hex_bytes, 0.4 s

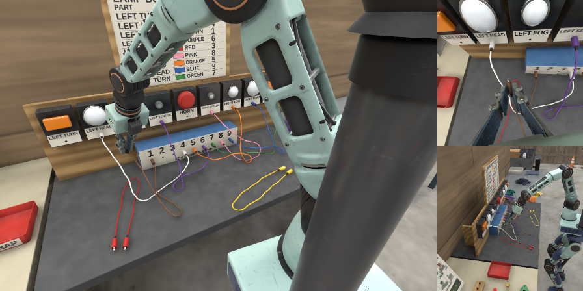R -308 371 614, -36 87 35, 70 1 71, 13. Base. Camera 558, -1 52 86, 100 1 0

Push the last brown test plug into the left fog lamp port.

B2AB01925649803AF6FFF800800800
